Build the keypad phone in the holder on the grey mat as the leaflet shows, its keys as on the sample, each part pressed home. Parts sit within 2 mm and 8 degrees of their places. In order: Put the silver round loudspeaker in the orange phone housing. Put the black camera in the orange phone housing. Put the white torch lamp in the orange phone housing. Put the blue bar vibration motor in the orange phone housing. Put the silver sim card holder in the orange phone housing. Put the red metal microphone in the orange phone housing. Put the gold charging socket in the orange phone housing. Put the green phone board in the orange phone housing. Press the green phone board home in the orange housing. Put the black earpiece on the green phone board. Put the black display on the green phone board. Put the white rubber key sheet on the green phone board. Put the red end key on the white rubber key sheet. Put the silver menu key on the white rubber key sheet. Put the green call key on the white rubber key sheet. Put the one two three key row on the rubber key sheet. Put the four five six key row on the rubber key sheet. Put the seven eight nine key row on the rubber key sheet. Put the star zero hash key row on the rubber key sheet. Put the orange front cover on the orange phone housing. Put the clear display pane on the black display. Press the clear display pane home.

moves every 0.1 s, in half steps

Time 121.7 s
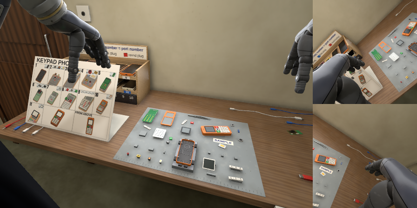C529 R574534341500600500543500590096t515488623i521606624m504606625r487607622l472604602e588543277 L457534356500600500457500410096t515512623i521394624m504394625r487393622l472396602e389537336

R501498497 L501498497
R501500497 L501500497
hold
Re499500498 Le498500496
Re500498496 Le498498495
Re501498493 Le497498493
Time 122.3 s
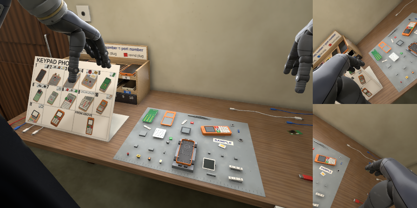C529 R574533341500600500543500590096t515488623i521606624m504606625r487607622l472604602e588543277 L457534356501600500457500410096t515512623i521394624m504394625r487393622l472396602e389537335

Re500498491 Le497500493
Re499496492 Le496498491
R499502498e498496490 L499500498e495498489
Re499494487 Le496498486
Re498492486 Le495498485
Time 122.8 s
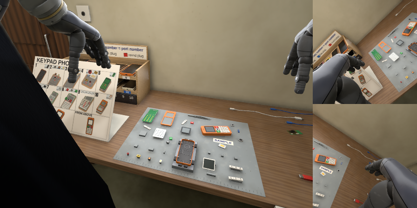C529 R574534342500600500543500590096t515488623i521606624m504606625r487607622l472604602e588541274 L457535356501600500457500410096t515512623i521394624m504394625r487393622l472396602e388536332

Re498492486 Le494496483
Re495492485 Le496496482
Re495492485 Le497496479
Re494490483 Le496496477
Re494490483 Le496494476
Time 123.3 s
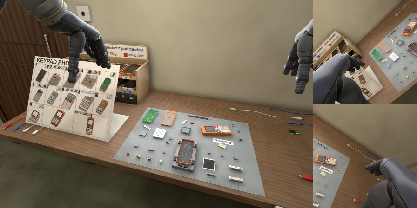C529 R574534341500600500543500590096t515488623i521606624m504606625r487607622l472604602e587538270 L457535356500600500457500410096t515512623i521394624m504394625r487393622l472396602e387535327

Re494488483 Le497494475
Re492488482 Le499494474
Re492488482 Le498494472
Re492486482 Le498492472
Re492486482 Le500492471
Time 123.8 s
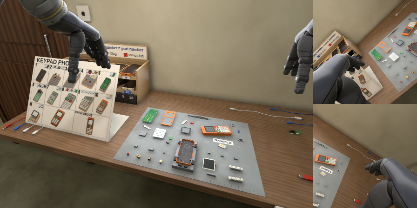C529 R574534341500600500543500590096t515488623i521606624m504606625r487607622l472604602e585535264 L457535356500600500457500410096t515512623i521394624m504394625r487393622l472396602e386533319

R498498496e491488484 Le501492473
Re492488486 Le500492476
R501498497e492488488 Le502492479
Re493490490 Le502494484
Re495492494 L499496498e501494487
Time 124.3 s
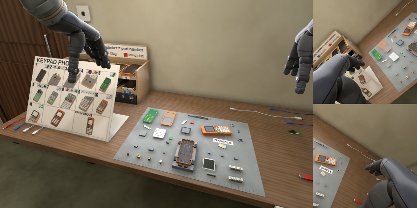C529 R574534341500600500543500590096t515488623i521606624m504606625r487607622l472604602e583532260 L457535356500600500457500410096t515512623i521394624m504394625r487393622l472396602e386531312

Le502494490
R499496498
L500498496
hold
hold
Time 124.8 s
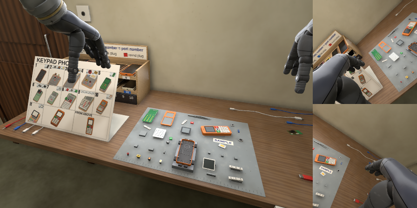C529 R574534341500600500543500590096t515488623i521606624m504606625r487607622l472604602e582531260 L457534356500600500457500410096t515512623i521394624m504394625r487393622l472396602e386530311

hold
R500502491 L507498497500510500500
R502504484500498500500 L512498497500520500500
R506510473500496500500 L514498498500522500500
R510514463500494500500 L514498498500522500500
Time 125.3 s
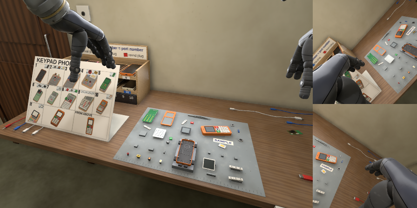C529 R575535338500600500541500591096t515488623i521606624m504606625r487607622l472604602e582533257 L459534356500600500445500416096t515512623i521394624m504394625r487393622l472396602e386530311

R512520453500492500500 L514498498502522499500
R514524443500490500500 L512498497502522499500
R516528433500488500500 L512498497500522500500
R517532426500488500500 L511498495500524500500e498490505
R517536422500488500500 L514496496500524500500e498490505
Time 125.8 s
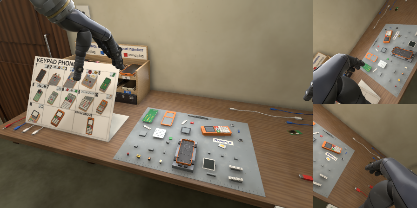C529 R579543321500600500532500595096t515488623i521606624m504606625r487607622l472604602e577543240 L463534355500600500428500430096t515512623i521394624m504394625r487393622l472396602e386529312

R517538420500486500500 L514496496500522500500e501494508
R518540417498484501500 L514498496499522498500e502496510
R519540417498484501500 L513500499499522498500
R519540415500484500500 L513498499500522500500
R520540412500484500500 L514498496502522499500
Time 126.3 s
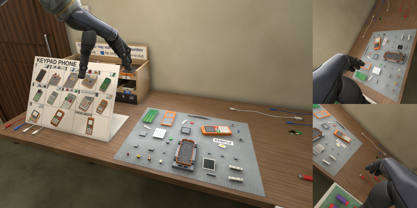C529 R584555298500600501517499598096t515488623i521606624m504606625r487607622l472604602e556554223 L467534355500600500415500447096t515512623i521394624m504394625r487393622l472396602e387527315

R521540411498486501500e423520480 L514498496502522499500
R522540413497486499500e431514494 L512498497500522500500
R521540416497484499500e439512515 L513498499500522500500
R520538418498484501500e451510529 L513498499500522500500
R520538423498486501500e469506525 L514498496500522500500
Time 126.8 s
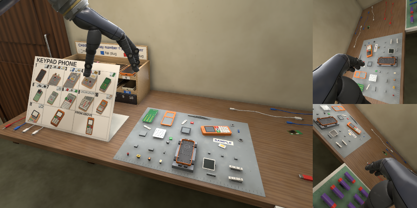C529 R590566275500600501504499600096t515488623i521606624m504606625r487607622l472604602e537558224 L471534355500600500406500467096t515512623i521394624m504394625r487393622l472396602e389526318

R519536430497486499500e483504516 L514498496500522500500
R516530433499488498500e493502510 L514498496500522500500
R514526439500490500500e499500507 L512498497500522500500
R511522447498492501500e502500505 L512498497500522500500
R508516459498494501500 L512498497500524500500
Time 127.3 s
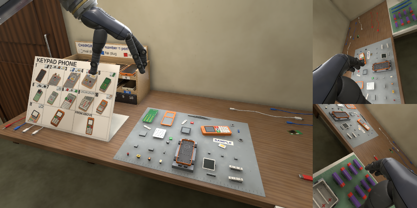C529 R594573259500600501494499600096t515488623i521606624m504606625r487607622l472604602e534559228 L474533354500600499401500488096t515512623i521394624m504394625r487393622l472396602e391524323

R505510472498496501500 L512500497500524500500
R503506481 L510500498500520500500
R502502490499498498500 L506498499502512499500
hold
R499500498500500500500
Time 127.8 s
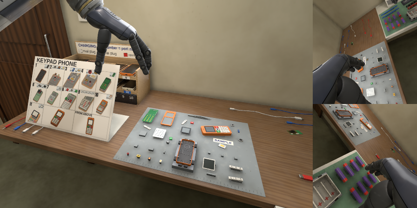C529 R595575256500600500492500600096t515488623i521606624m504606625r487607622l472604602e534559227 L476533355500600500400500501096t515512623i521394624m504394625r487393622l472396602e393523326

L498500496
hold
hold
L500498496
hold
hold
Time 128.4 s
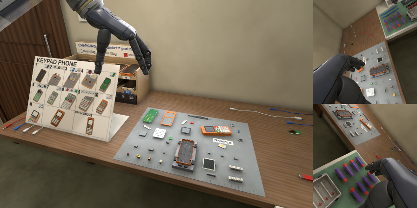C529 R595575256500600500492500600096t515488623i521606624m504606625r487607622l472604602e534559227 L476533354500600500400500500096t515512623i521394624m504394625r487393622l472396602e393523326

hold
Rm500499500
Ri498500500m500485500r500492501l500499501
Ri496500500m500453485r500462496l502480507
Ri495500500m501444465r502437471l505448499
Rm502457453r502445450l507437472
Ri498500500m502481463r502472451l505457452
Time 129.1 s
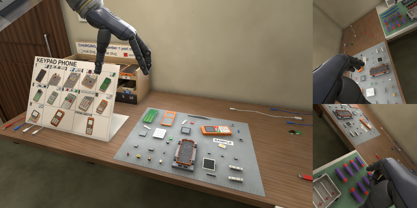C529 R595575256500600500492500600074t515488623i516605624m505549593r489545596l476554602e534559227 L476533354500600500400500500096t515512623i521394624m504394625r487393622l472396602e393523326

Rr501495472
Rl500500481
Rr500501497
Rr500500498l501500498 B502502501
B508508503
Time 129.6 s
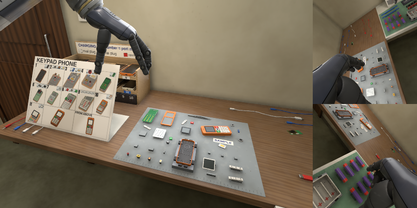C529 R595575256500600500492500600072t515488623i516605624m506543575r490541567l478539561e534559228 L476533354500600500400500500096t515512623i521394624m504394625r487393622l472396602e393523326

B517516507
B526524510
L492504512497500499500 B534531513
R495498509 B539537516
B543542518
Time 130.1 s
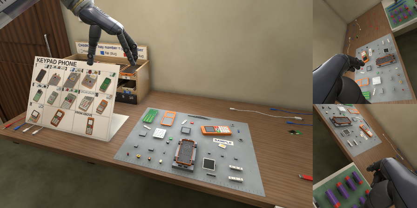C529 R587575281500600500488500599072t515488623i516605624m506543575r490540566l479539560e528559250 L465533374501600500400501496096t515512623i521394624m504394625r487393622l472396602e383523342

B545544518
B546544518
B544542518
B541539517
B536534515
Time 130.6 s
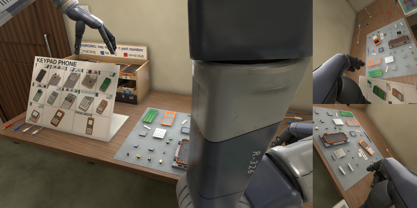C529 R572575321500600500481500598072t515488623i516605624m506543575r490540566l479539560e516559286 L443534406501600499401501489096t515512623i521394624m504394625r487393622l472396602e364523367

B530528512
B522521509
B513513506
B505505502
hold
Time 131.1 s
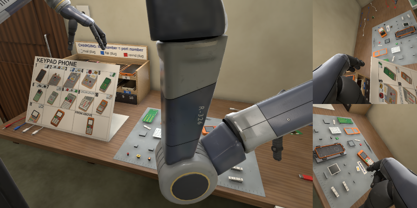C529 R564575338500600500478500598072t515488623i516605624m506543575r490540566l479539560e509559301 L433534418501600499401501486096t515512623i521394624m504394625r487393622l472396602e356523378

hold
hold
hold
L497502503
hold
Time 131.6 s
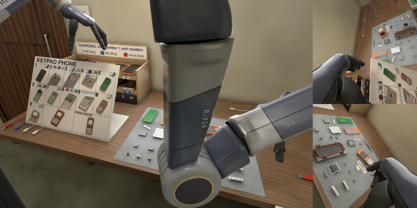C529 R565575338500600500478500598072t515488623i516605624m506543575r490540566l479539560e510559300 L434533418501600499401501486096t515512623i521394624m504394625r487393622l472396602e356523378

hold
hold
hold
E497501
E478509
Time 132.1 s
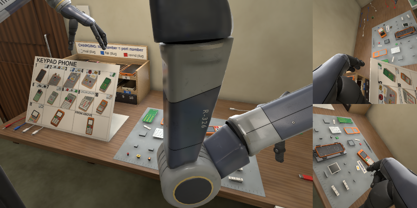C529 R565575337500600500478500598072t515488623i516605624m506543575r490540566l479539560e510559300 L434533417501600500401501486096t515512623i521394624m504394625r487393622l472396602e356523378

E449521
E422532
E412536
E425530
E453519
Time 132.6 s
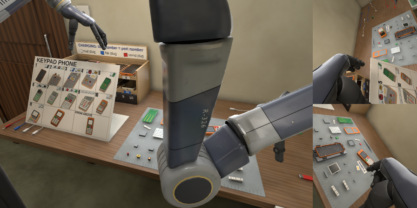C529 R565575337500600500478500598072t515488623i516605624m506543575r490540566l479539560e510559300 L434533418501600500401501486096t515512623i521394624m504394625r487393622l472396602e356523378

hold
hold
hold
hold
hold
hold
